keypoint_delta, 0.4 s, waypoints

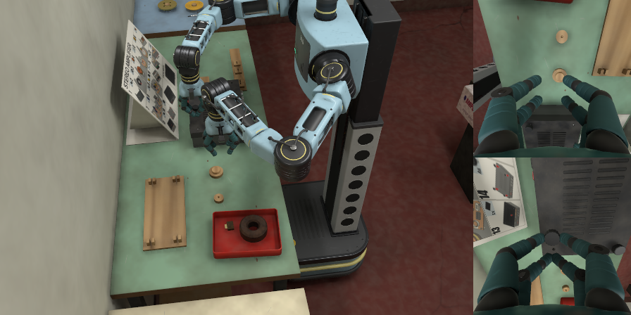R -185 1072 1239, 1 100 1, 100 -1 7, 19, tips 18 -17 130, 19 18 131, -19 6 131, -19 -6 131. L -89 1056 1039, 0 100 0, -99 0 -11, 31, tips 19 23 131, 19 -23 131, -19 -24 131, -19 23 131. Base. Camera 2030, -3 73 68, 100 4 0

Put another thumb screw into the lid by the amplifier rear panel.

R509506447511501497482501496t500508497i500488495m500487494r500513494 L500500500495500499504500500t500500500i500500500m500500500r500500500 B500500500
